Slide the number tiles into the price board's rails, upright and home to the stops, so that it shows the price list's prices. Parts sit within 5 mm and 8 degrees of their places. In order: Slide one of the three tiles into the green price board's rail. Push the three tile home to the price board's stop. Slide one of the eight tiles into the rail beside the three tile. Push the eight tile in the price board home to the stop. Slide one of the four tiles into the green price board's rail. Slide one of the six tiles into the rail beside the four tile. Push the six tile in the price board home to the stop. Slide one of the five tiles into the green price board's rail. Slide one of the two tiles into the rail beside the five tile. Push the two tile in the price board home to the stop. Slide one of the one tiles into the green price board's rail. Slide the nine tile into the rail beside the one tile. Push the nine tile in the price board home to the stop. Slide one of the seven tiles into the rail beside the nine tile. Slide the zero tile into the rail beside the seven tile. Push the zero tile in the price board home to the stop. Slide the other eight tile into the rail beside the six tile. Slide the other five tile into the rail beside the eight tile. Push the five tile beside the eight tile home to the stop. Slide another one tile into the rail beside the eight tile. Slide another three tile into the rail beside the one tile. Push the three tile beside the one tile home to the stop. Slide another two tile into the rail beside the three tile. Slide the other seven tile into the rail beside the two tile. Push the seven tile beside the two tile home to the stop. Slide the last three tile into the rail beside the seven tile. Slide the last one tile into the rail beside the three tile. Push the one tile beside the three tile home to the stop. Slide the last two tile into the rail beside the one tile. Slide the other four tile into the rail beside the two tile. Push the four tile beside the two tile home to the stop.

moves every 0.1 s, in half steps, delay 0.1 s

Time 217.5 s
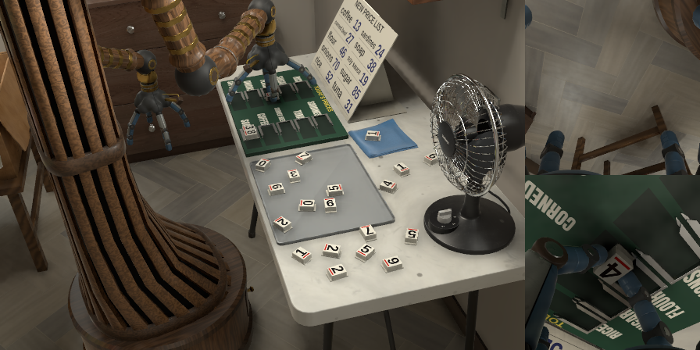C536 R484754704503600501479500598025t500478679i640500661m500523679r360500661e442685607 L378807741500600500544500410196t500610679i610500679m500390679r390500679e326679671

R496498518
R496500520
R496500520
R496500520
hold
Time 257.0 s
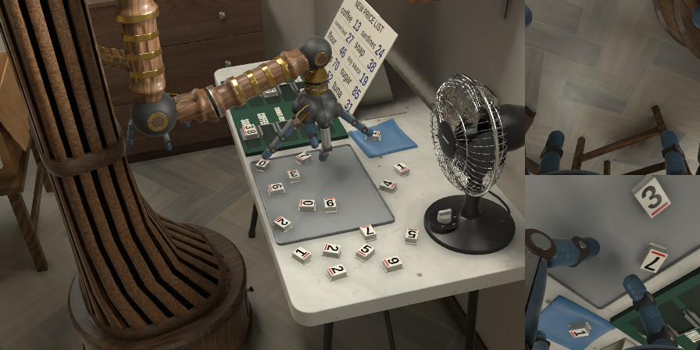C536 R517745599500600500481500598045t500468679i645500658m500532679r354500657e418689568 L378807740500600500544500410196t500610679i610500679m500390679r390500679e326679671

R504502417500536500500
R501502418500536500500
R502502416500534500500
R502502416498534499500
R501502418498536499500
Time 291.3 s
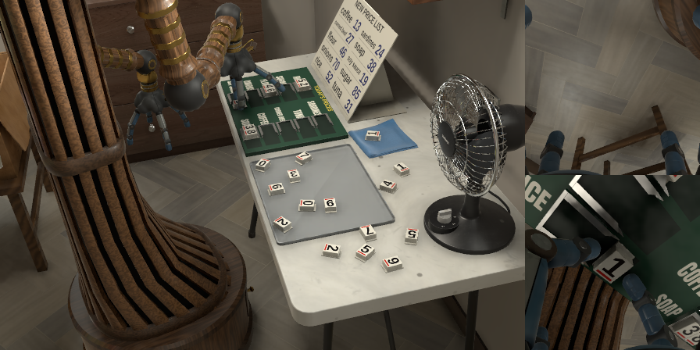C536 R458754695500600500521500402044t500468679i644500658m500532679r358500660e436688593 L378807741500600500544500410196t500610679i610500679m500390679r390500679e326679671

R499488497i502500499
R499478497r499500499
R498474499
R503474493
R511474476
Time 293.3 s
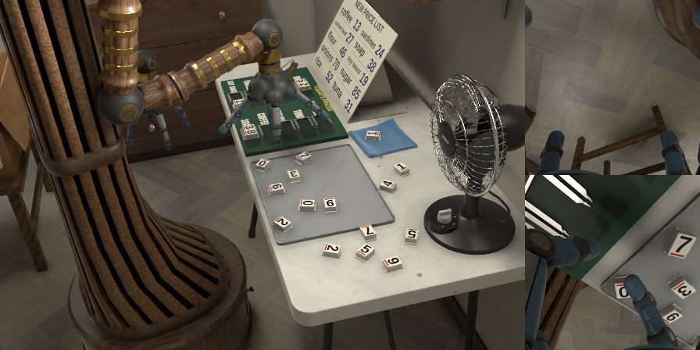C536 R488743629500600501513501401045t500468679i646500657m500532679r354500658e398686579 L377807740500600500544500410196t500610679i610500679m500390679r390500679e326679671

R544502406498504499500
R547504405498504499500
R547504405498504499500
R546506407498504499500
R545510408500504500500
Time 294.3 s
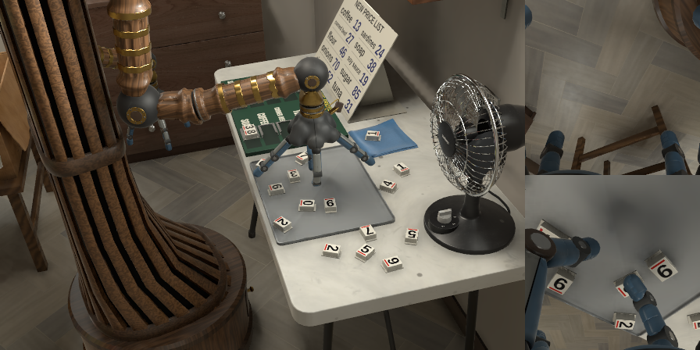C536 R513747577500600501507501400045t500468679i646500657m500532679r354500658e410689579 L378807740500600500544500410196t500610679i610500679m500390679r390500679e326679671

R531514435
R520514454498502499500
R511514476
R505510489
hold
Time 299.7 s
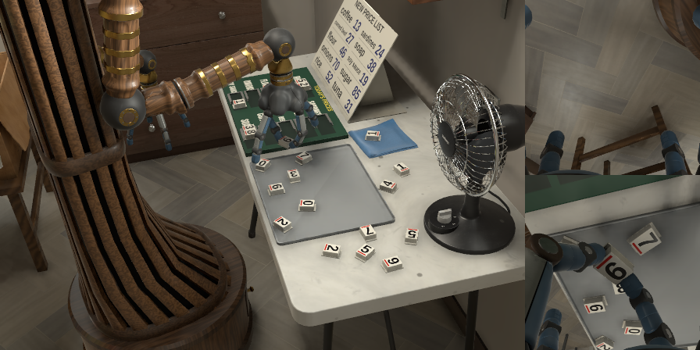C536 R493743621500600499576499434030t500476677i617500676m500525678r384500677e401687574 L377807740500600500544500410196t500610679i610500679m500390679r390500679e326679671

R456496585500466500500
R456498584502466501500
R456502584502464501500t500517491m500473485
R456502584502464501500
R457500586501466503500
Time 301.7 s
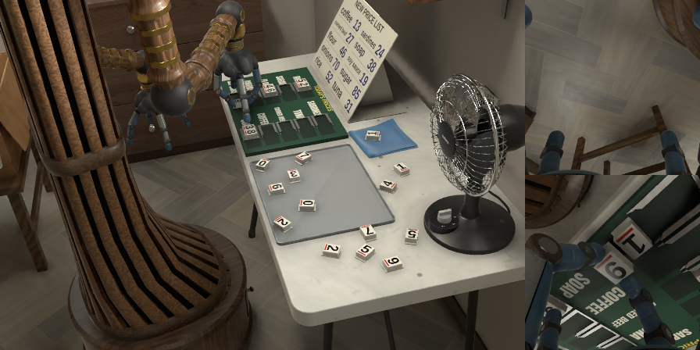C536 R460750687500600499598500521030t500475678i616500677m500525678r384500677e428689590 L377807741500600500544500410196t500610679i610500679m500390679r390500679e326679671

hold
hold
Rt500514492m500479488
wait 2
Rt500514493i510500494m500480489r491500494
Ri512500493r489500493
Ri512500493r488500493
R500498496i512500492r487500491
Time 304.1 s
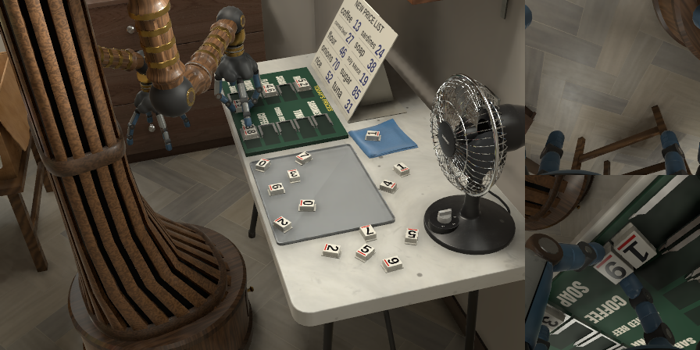C536 R460755688500600499598500521030t500475678i639500661m500525678r362500662e428689590 L378807741500600500544500410196t500610679i610500679m500390679r390500679e326679671

R497500516
R496500518
R496498520
R495500517
R498500514
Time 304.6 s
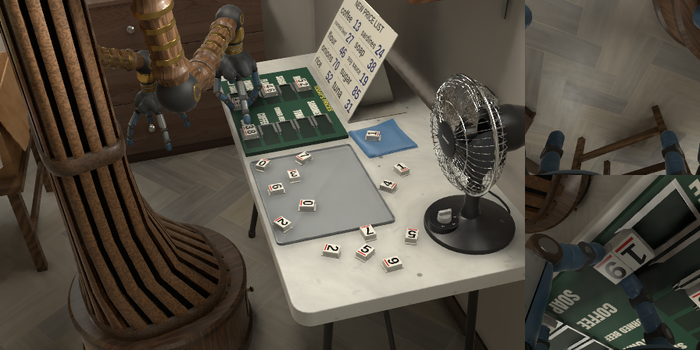C536 R459755693500600498598500521030t500475678i639500661m500525678r362500662e432688593 L378807741500600500544500410196t500610679i610500679m500390679r390500679e326679671

R497500512
R498500505
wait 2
Rt500511495m500485492r498500499
Rt500504499m500495498r499500500
Rt500499500m500501500r501500500
Rt500499500m500501500r502500501
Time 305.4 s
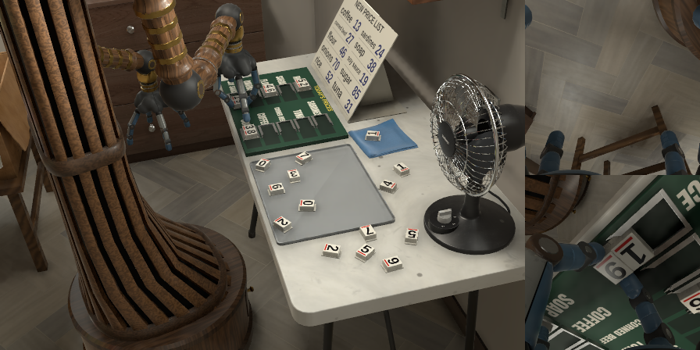C536 R458755695500600499598500521032t500474679i639500661m500526678r361500661e433688595 L377807740500600500544500410196t500610679i610500679m500390679r390500679e326679671

Rt500498499m500501499
Rt500498500m500502500
Rt500496500m500504500r498500499
Rt500496500
Rt500496500m500502500
hold
R499498497t500501500
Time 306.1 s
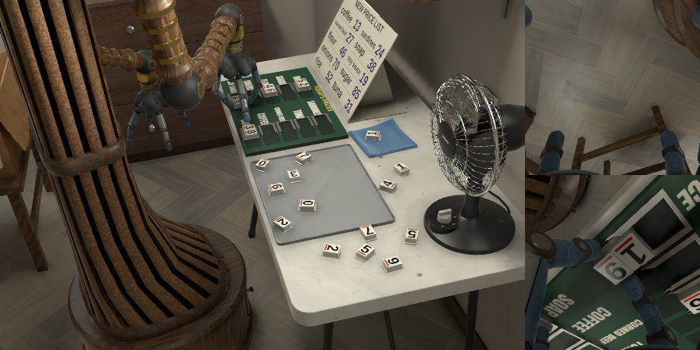C536 R458755695500600499598500521042t500469678i639500661m500530678r361500661e433688595 L378807741500600500544500410196t500610679i610500679m500390679r390500679e326679671

R499496493t500501500
R500496485i503500499m500501500r498500499
R503496473t500499501i501500500r496500498
R505496465i500500501m500502501
R504496471t500499501i501500500r497500499
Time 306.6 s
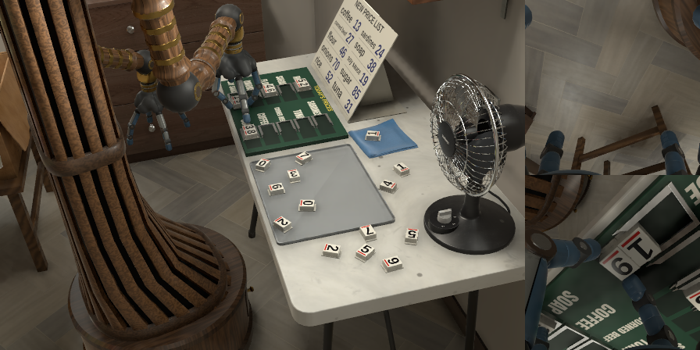C536 R459755692500600499598500521042t500469678i642500660m500531678r359500660e431689592 L378807741500600500544500410196t500610679i610500679m500390679r390500679e326679671

R502498481t500499500r497500499
R502500490i503500498
R500500496i503500498
hold
hold
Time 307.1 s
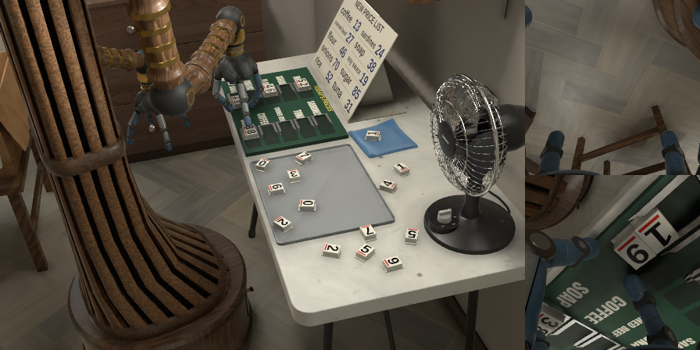C536 R459754688500600499598500521045t500468679i646500658m500532679r354500658e427689589 L377807741500600500544500410196t500610679i610500679m500390679r390500679e326679671

Rt500505500m500494500
Rt500511500m500489500
Rt500512500m500488500
Rt500512500m500487500
Rt500504499m500495498
Rt500513493i496500503m500480489r503500503
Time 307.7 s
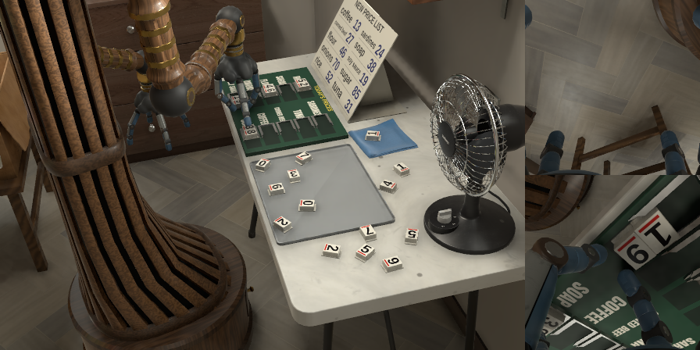C536 R459754688500600499598500521018t500482679i646500658m500519680r354500658e428689589 L377807741500600500544500410196t500610679i610500679m500390679r390500679e326679671

Rt500504500i500500499m500495500r500500499
Rt500505498i499500501m500491496r501500501
Rt500512493i495500504m500482488r504500503
Rt500499502i502500499m500503503r499500499
Rt500505498i499500501m500493497r502500502
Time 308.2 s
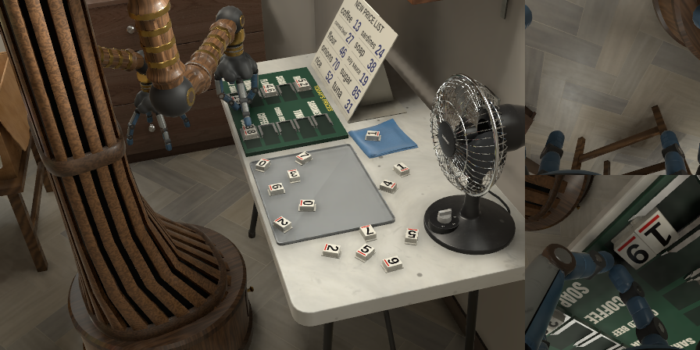C536 R459754688500600499598500521000t500491675i642500661m500505673r357500660e428689589 L378807741500600500544500410196t500610679i610500679m500390679r390500679e326679671

Rt500495503i504500496m500508505r496500497
Rt500497502i502500498m500506503
hold
R497500501
R497502507
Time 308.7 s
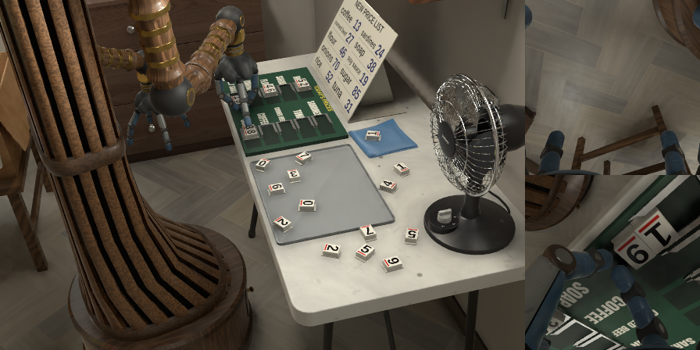C536 R459754688500600499598500521006t500486679i646500657m500513678r355500658e428689589 L378807741500600500544500410196t500610679i610500679m500390679r390500679e326679671

R496500514
R495498517
R496496520
R496498520
R496500520
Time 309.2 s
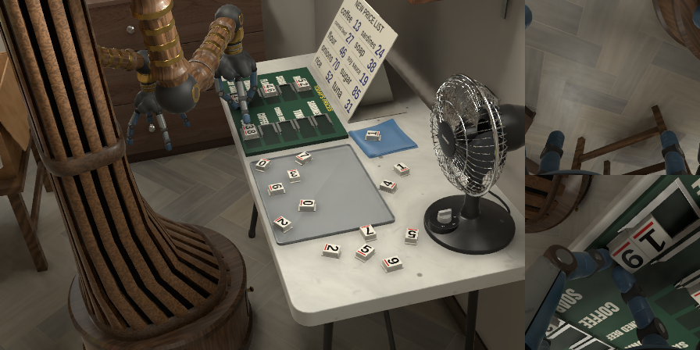C536 R458754692500600498598500521007t500486679i646500657m500513678r355500658e432688593 L378807741500600500544500410196t500610679i610500679m500390679r390500679e326679671

R496498520
R496498518
R495498515
R495498511
R496500509
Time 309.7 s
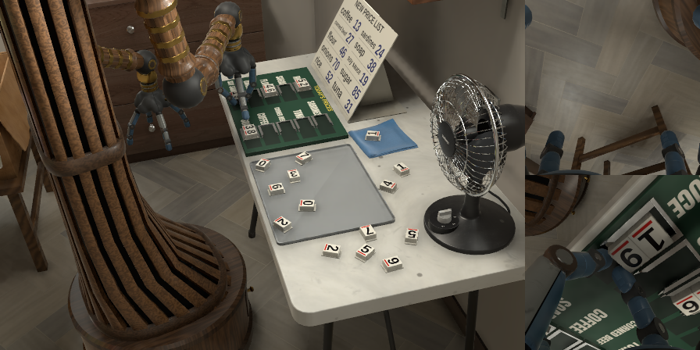C536 R457754698500600498598500521007t500486679i646500657m500513678r355500658e435688597 L378807741500600500544500410196t500610679i610500679m500390679r390500679e326679671

R498500505
hold
R498498499
hold
Rm501500501
hold
R500494496
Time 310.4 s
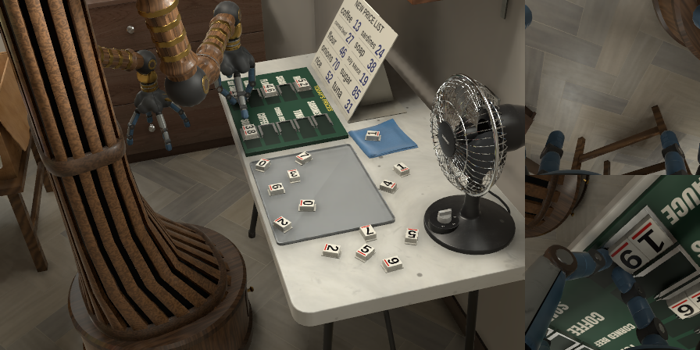C536 R457755699500600499598500521007t500487679i646500657m499513679r355500658e436687598 L378807740500600500544500410196t500610679i610500679m500390679r390500679e326679671

R501488494m502500500
R501484494502500501500t500501500m501500500
R500484496
R499486497503500499500
R499492497m499500500
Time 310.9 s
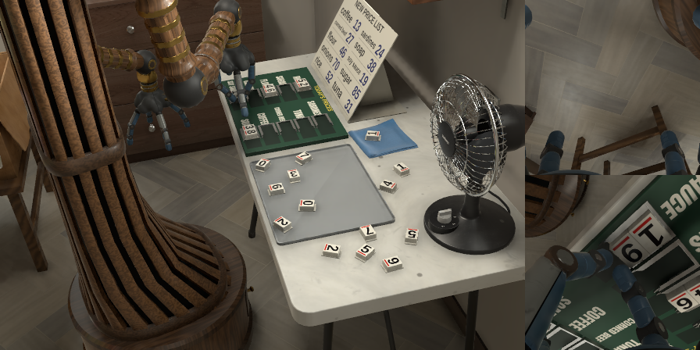C536 R457751699500600500598500521006t500487679i646500657m501513679r355500658e435688597 L377807741500600500544500410196t500610679i610500679m500390679r390500679e326679671

Rt500499500
hold
hold
R500492496t500495500m500505500
R502484490t500490500m500511500
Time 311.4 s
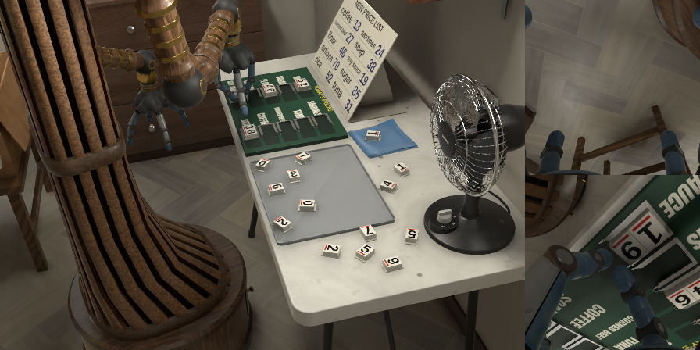C536 R457750698500600500598500521008t500486679i646500657m500514679r355500658e434688597 L378807741500600500544500410196t500610679i610500679m500390679r390500679e326679671

R512480473t500486500m500515500
R524480451
R534484432m500507500
R540488415
R543492408
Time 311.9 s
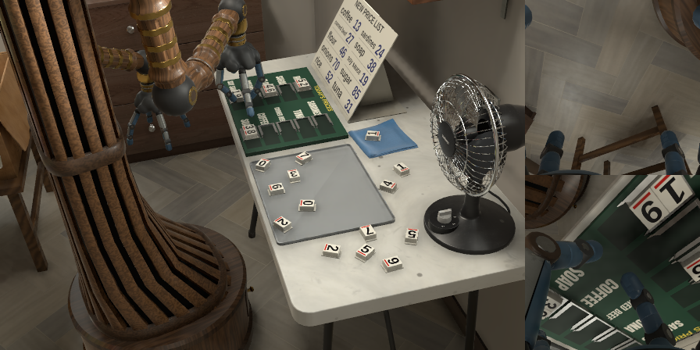C536 R463746686500600501598500522036t500472679i646500657m500528679r355500658e429689590 L378807740500600500544500410196t500610679i610500679m500390679r390500679e326679671

R546494407498498499500
R544494406
R542494405
R543496408
R546498411
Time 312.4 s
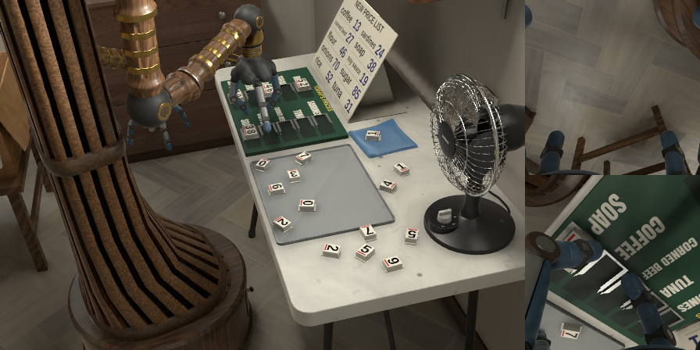C536 R477744658500600501597500523037t500472679i646500657m500528679r355500658e412689577 L377807740500600500544500410196t500610679i610500679m500390679r390500679e326679671

R549498410498498499500
R548500407
R546500407
R545500408
R546500411
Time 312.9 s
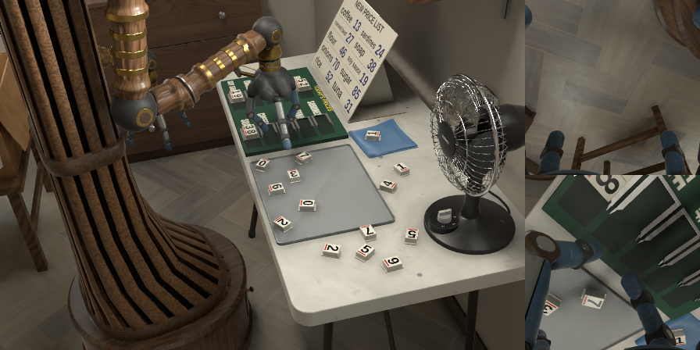C536 R490744633500600501597500524037t500472679i646500657m500528679r355500658e406688573 L378807740500600500544500410196t500610679i610500679m500390679r390500679e326679671

R546500411
R547500409498498499500
R548502407
R547502409
R547504409
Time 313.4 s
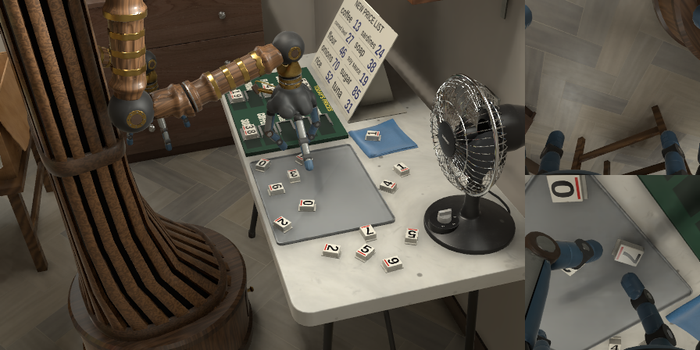C536 R501744611500600501597500525037t500472679i646500657m500528679r355500658e406688572 L377807740500600500544500410196t500610679i610500679m500390679r390500679e326679671

R547504409498500499500
R547504409
R547504409
R545504408498500499500
R544504410498498499500
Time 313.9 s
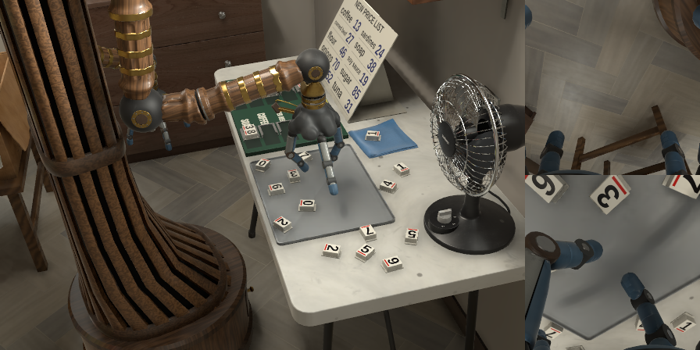C536 R516746583500600501597500525037t500472679i646500657m500528679r355500658e414689574 L378807740500600500544500410196t500610679i610500679m500390679r390500679e326679671

R544502410
R544502410
R545504408
R547508409
R546512411
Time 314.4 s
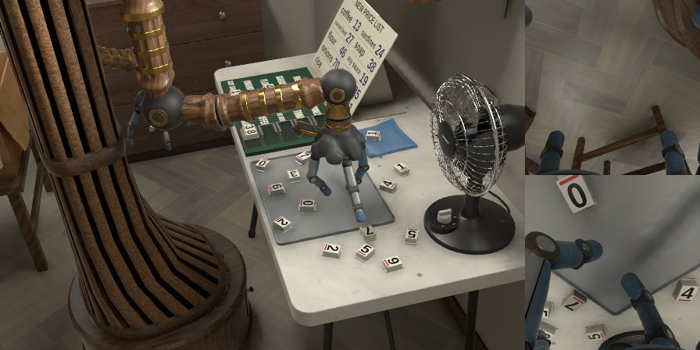C536 R528747560500600501597500526037t500472679i646500657m500528679r355500658e424690576 L378807740500600500544500410196t500610679i610500679m500390679r390500679e326679671

R546514411498498499500
R546514415
R538514429
R528516447
R515514465
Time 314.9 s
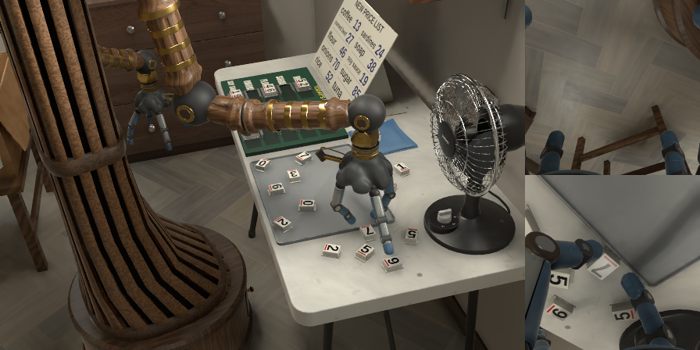C536 R539752538499600502596501527037t500472679i646500657m500528679r355500658e443688576 L378807740500600500544500410196t500610679i610500679m500390679r390500679e326679671

R506510481
R503504493
hold
hold
hold
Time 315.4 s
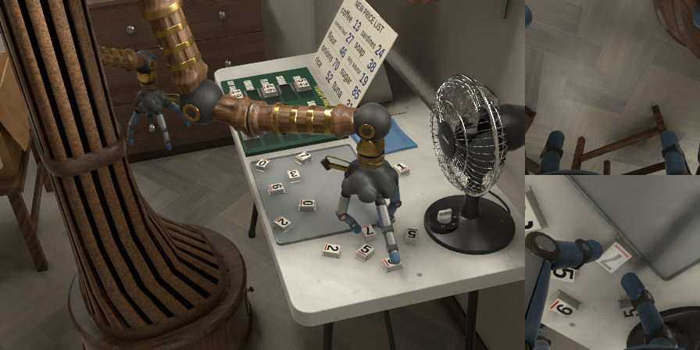C536 R541754535500600501596500527037t500472679i646500657m500528679r355500658e447687576 L378807740500600500544500410196t500610679i610500679m500390679r390500679e326679671

hold
hold
R497498501
hold
R497498501
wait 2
R497504501
R497510501
R497512501
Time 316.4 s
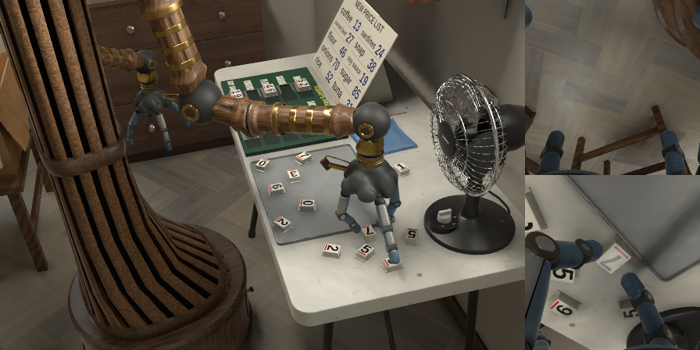C536 R541754535500600500596500527037t500472679i646500657m500528679r355500658e446687576 L378807740500600500544500410196t500610679i610500679m500390679r390500679e326679671

R498514499501498498500
R497514501
R496512500
hold
hold
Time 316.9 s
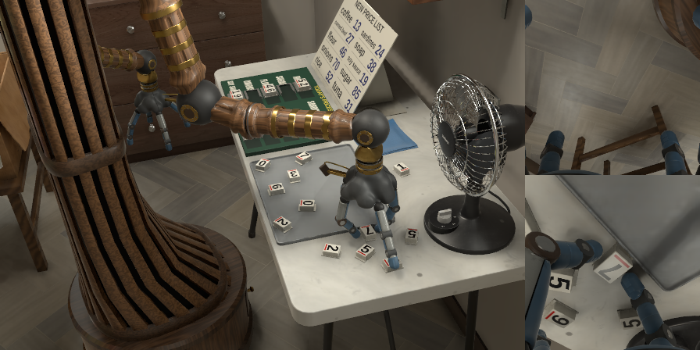C536 R541759535500600501596500528037t500472679i646500657m500528679r355500658e445688576 L378807740500600500544500410196t500610679i610500679m500390679r390500679e326679671

hold
Rt500505500m500495500
hold
Rt500505500m500495500
Rt500504498i499500501m500494497r500500499
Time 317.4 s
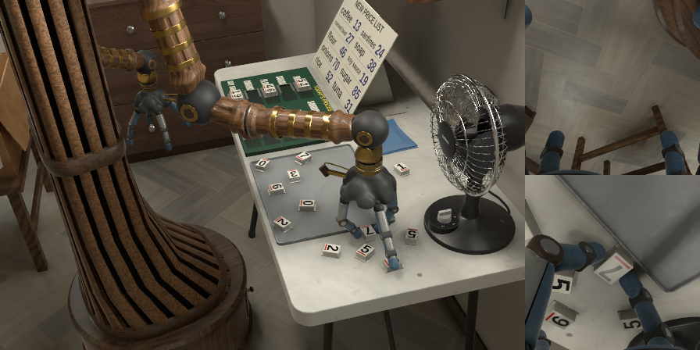C536 R541758535500600501596500528029t500476679i646500657m500525679r355500658e445688576 L378807740500600500544500410196t500610679i610500679m500390679r390500679e326679671

Rt500511494i493500506m500483491r503500502
Rt500502499i499500501m500497498r499500499
Rt500506497i496500503m500490496r499500499
Rt500513493i493500505m500481490r500500499
Rt500519489i492500506m500474484r505500504
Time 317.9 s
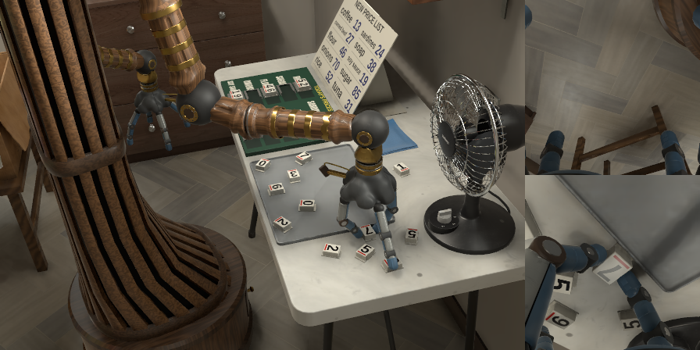C536 R541759535500600501596500528023t500478678i641500662m500521677r361500663e445688576 L378807740500600500544500410196t500610679i610500679m500390679r390500679e326679671

Rt500518490i492500506m500476485r506500505
R500494500t500516491i492500505m500478487r505500503
R501486498t500515492i492500505m500479488r504500503
R499480497t500514492i492500505r504500502
R497476497t500514493i492500505m500480489r506500504
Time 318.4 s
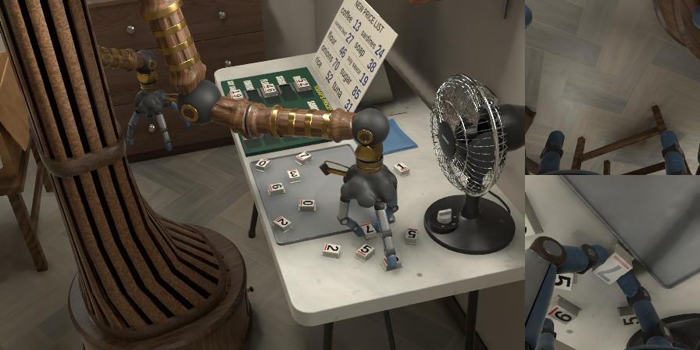C536 R541756535500600501596499528022t500479678i629500670m500520677r369500670e446688576 L378807740500600500544500410196t500610679i610500679m500390679r390500679e326679671

R492474508500498500500t500513493i492500505m500481490r504500502
R489472526500492500500i491500504r505500503
R479476548499486502500t500512493i492500504m500482490
R468478567500482500500t500511494m500484491r504500502
R460480581500480500500m500485492
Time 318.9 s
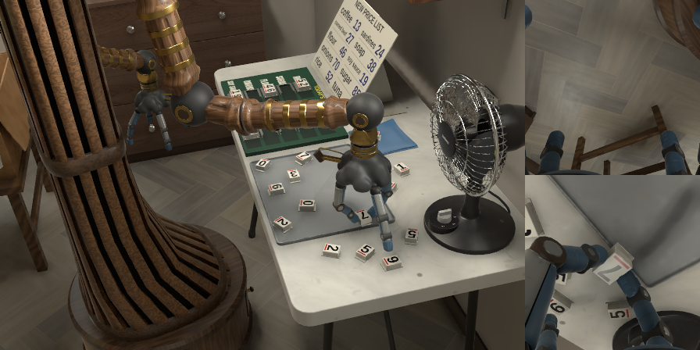C536 R537749544500600500593500537022t500479678i617500676m500521678r376500674e438689577 L378807740500600500544500410196t500610679i610500679m500390679r390500679e326679671

R458484591500476500500t500510495r503500501
R458488595502476501500m500486492r503500501
R457490597502476501500m500486493r504500501
R461492594502474501500t500510495m500487493r504500502
R463492593502474501500r504500502
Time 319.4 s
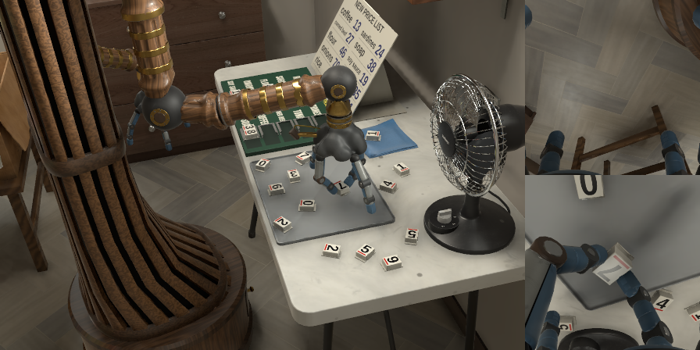C536 R526746570501600499582500557022t500479678i616500677m500521678r382500676e422690576 L378807740500600500544500410196t500610679i610500679m500390679r390500679e326679671

R463494593502476501500t500509495
R460496590502476501500m500488494
R460496590502474501500
R460496591502474501500
R457496592502476501500
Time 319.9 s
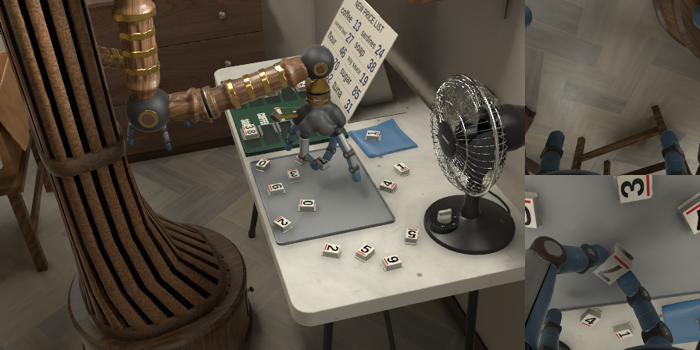C536 R515745596501600499566500575023t500479678i616500677m500521678r384500677e414689574 L378807740500600500544500410196t500610679i610500679m500390679r390500679e326679671

R456498590501476503500
R460496590502476501500
R462498590502476501500
R461498592502474501500
R463498593502474501500
